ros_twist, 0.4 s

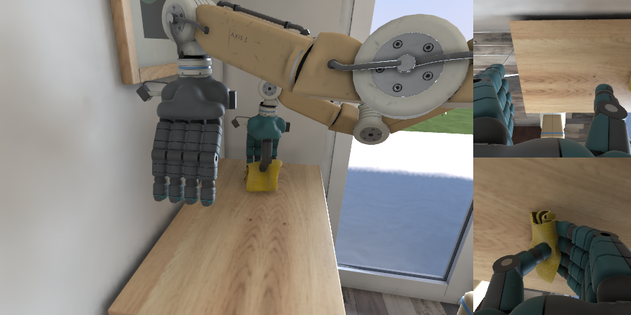R 599 -410 1039, 6 -1 -100, 25 -97 3, 6, tips 0 -15 177, 43 17 183, 14 17 183, -14 17 183, -43 17 183. L 680 -7 1196, -1 0 -100, 0 -100 0, 156, tips 0 97 180, 43 -93 183, 14 -93 183, -14 -93 183, -43 -93 183. Camera 506 472 1423, 19 -91 -38, -98 -20 0

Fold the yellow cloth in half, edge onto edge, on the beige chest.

right_twist: {linear: {x: -0.023, y: 0.073, z: 0.040}, angular: {x: -0.02, y: -0.11, z: -0.02}}
right_gripper: {position: 0.000}
right_thumb: {thumb_x: 0.000, thumb_y: 0.000, thumb_z: 0.000}
right_index: {index_x: 0.000, index_y: 0.000, index_z: 0.000}
right_middle: {middle_x: 0.000, middle_y: 0.000, middle_z: 0.000}
right_ring: {ring_x: 0.000, ring_y: 0.000, ring_z: 0.000}
right_little: {little_x: 0.000, little_y: 0.000, little_z: 0.000}
left_twist: {linear: {x: -0.001, y: 0.000, z: 0.001}, angular: {x: 0.00, y: 0.00, z: 0.00}}
left_gripper: {position: 0.156}
left_thumb: {thumb_x: 0.000, thumb_y: 0.000, thumb_z: 0.000}
left_index: {index_x: 0.000, index_y: 0.000, index_z: 0.000}
left_middle: {middle_x: 0.000, middle_y: 0.000, middle_z: 0.000}
left_ring: {ring_x: 0.000, ring_y: 0.000, ring_z: 0.000}
left_little: {little_x: 0.000, little_y: 0.000, little_z: 0.000}
